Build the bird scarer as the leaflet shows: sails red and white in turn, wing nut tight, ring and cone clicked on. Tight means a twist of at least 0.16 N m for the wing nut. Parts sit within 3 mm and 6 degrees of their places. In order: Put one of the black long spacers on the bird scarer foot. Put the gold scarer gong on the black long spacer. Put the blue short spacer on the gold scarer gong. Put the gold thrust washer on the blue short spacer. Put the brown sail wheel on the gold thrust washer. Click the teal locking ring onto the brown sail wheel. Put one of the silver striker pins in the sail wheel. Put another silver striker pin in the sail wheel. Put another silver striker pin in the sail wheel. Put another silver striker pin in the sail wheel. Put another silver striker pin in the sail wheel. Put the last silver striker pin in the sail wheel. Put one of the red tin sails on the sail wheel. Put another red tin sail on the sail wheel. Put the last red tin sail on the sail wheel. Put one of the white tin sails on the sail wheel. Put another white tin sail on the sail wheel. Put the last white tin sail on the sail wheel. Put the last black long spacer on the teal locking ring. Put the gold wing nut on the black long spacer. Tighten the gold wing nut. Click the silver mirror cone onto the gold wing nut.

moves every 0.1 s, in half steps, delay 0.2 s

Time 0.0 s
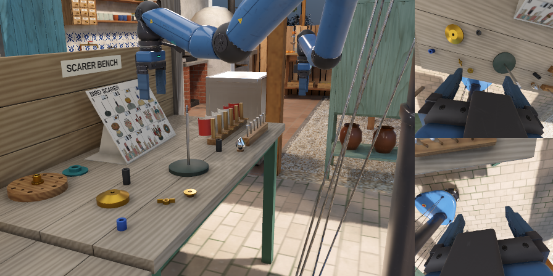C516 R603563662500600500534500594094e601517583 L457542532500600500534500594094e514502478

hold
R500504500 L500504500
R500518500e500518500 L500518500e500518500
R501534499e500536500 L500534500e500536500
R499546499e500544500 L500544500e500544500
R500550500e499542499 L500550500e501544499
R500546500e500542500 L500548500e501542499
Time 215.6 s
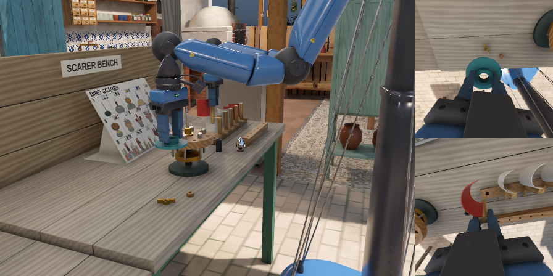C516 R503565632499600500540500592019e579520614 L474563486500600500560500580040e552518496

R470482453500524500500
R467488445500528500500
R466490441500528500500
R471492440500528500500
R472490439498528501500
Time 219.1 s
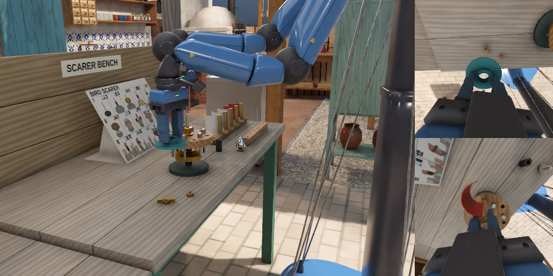C516 R475561573500600500594500535019e552502592 L473563486500600500560500580040e552518496

hold
hold
R503500501
R503498501503500501500
R503496501504500502500
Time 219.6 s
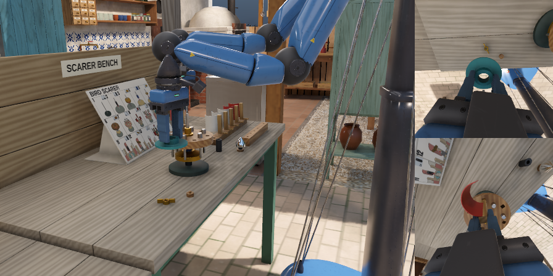C516 R475561573500600500594500535019e553502592 L474563486500600500560500580040e552518496

R503496501504500502500
R500498500504500502500
R500500500
R500502500
R500504500
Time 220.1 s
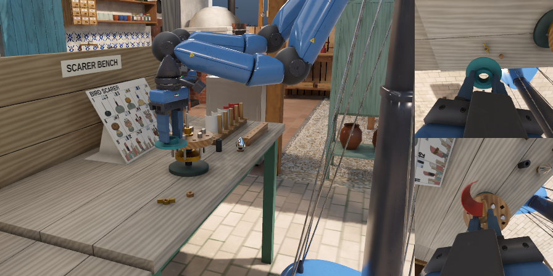C516 R475561573498600503594500535019e554502591 L474563486500600500560500580040e552518496

R500504500
R501506502
R501508502
R501510502
R500508500
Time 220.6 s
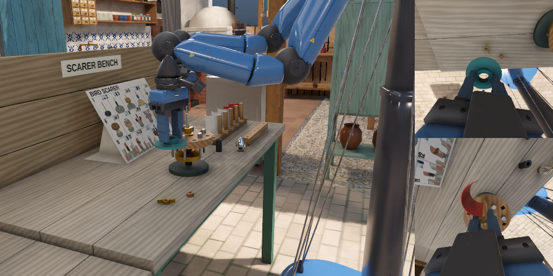C516 R475562573498600503594500535019e554503591 L474563486500600500560500580040e552518496

R500508500
R500508500
R500508500
R500508500
R500506500
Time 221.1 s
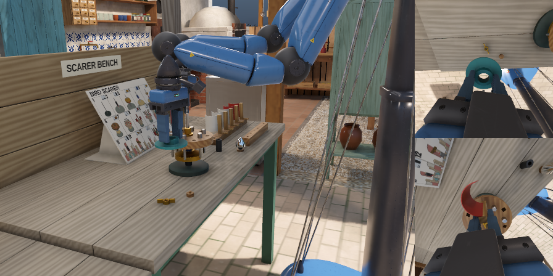C516 R475565573499600503594500535019e553502591 L474563486500600500560500580040e552518496

R500504500
R502504499
R502504499
R502504499
hold
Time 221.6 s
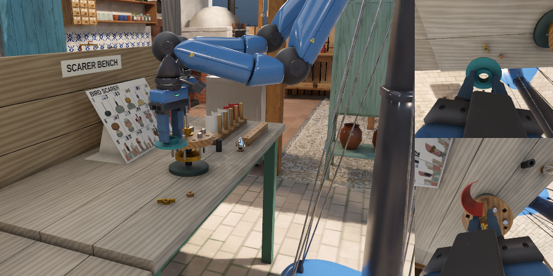C516 R475566573498600503594500535019e553502591 L474563486500600500560500580040e552518496

hold
R500500500
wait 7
R500500500500500500515
hold
hold
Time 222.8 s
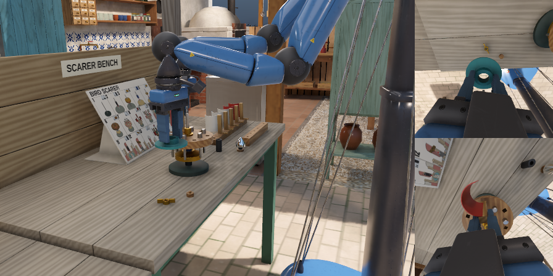C516 R475566573498600503594500535019e553502591 L474563486500600500560500580040e552518496

hold
R500496500
R503488501
R504476499
R506460501
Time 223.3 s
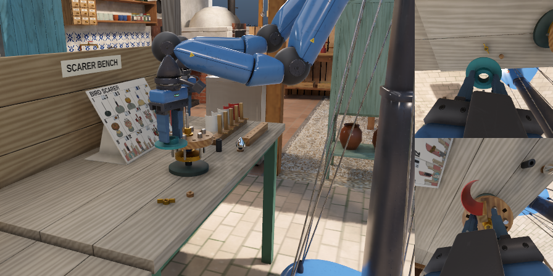C516 R475565573498600503594500535034e553502591 L474563486500600500560500580040e552518496

R506446508500498500500
R520454532497490499500
R535472558495480496500
R541492576497478495500
R541506584498480497500
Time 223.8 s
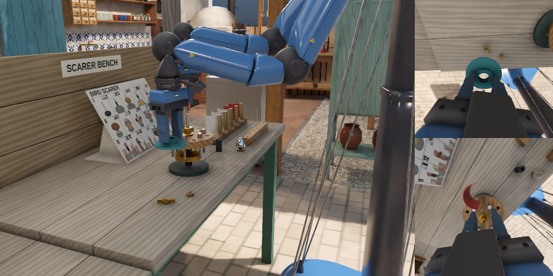C516 R479554580499600501591501542034e558507595 L474563486500600500560500580040e552518496

R539512585499484498500
R534512584500486500500
R535512583502486499500
R538512583502486499500
R540514582500488500500
